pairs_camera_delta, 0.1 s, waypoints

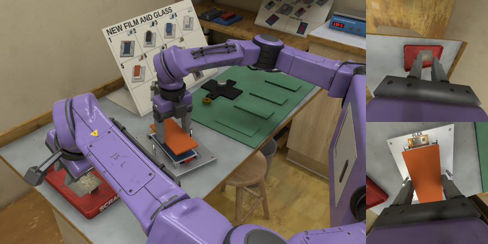R -27 29 944, 0 80 59, 85 -32 43, 70. L -239 102 697, -37 50 78, -65 -74 16, 26. Base. Camera 654, 0 -80 -59

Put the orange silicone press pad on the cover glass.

R: position x=-1 y=+4 z=+5 rotation rx=+0.1 ry=+0.0 rz=+0.0 grip=-3 | L: position x=+0 y=+0 z=+0 rotation rx=-0.2 ry=+0.3 rz=+0.1 | base forward=+0 left=+0 turn_left=+0.1
